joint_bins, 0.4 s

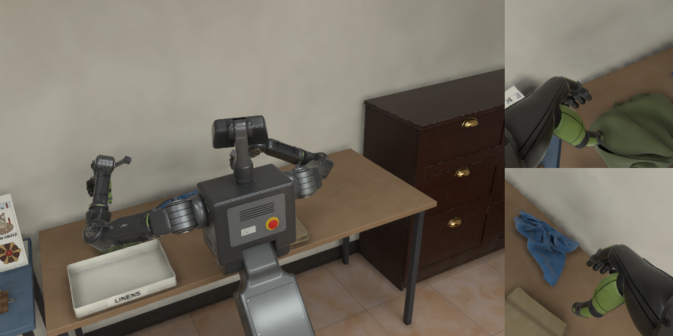R joints 65 45 -47 134 48 -99 57, 443 -143 244, 18 3 -98, 97 17 18, 70, tips 15 4 125, 21 90 126, 4 89 125, -13 90 121, -28 92 108. L joints 58 52 -31 91 44 -90 34, 574 402 213, 2 1 -100, -95 -31 -2, 59, tips 15 -11 124, 21 -84 126, 4 -86 125, -12 -83 122, -27 -85 109. Torso joints 381. Base. Camera -1234 488 1166, 82 -34 -45, -41 -91 -6

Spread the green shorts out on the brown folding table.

128 128 128 128 128 128 128 188 128 128 128 128 128 128 128 128 128 128 128 128 128 128 128 139 107 116 101 89 121 163 128 127 127 128 128 128 128 128 128 128 128 128 128 128 128 128 128 128 128 128
